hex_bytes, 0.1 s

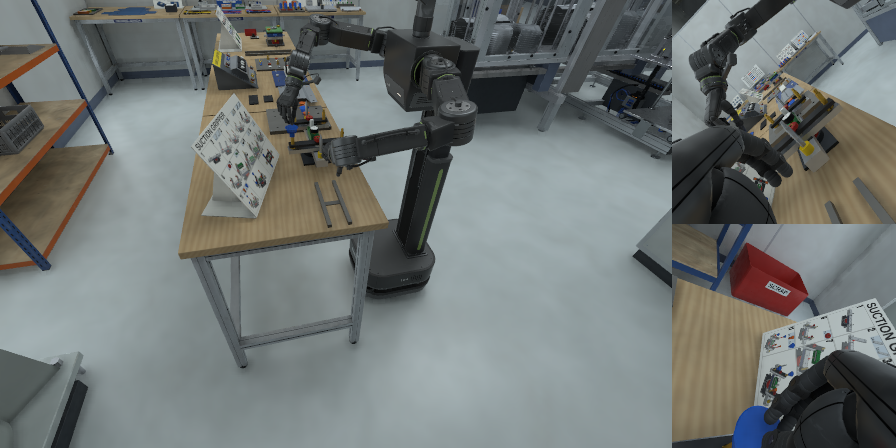R -156 508 1124, 0 100 0, -45 0 -89, 3, tips 13 31 105, 20 47 106, 5 47 105, -8 34 55, -18 33 50. L 11 524 848, -8 94 33, 23 34 -91, 52, tips 13 -7 105, 20 -71 106, 6 -72 105, -9 -34 55, -18 -33 50. Base. Camera 1595, 1 67 74, 100 -2 0

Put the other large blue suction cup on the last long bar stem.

7F47ED7F8800800800F508017E48027FE8228058008218008008008008008008008008008008008008005A8800800800800800800800800800800800800800800800800800800
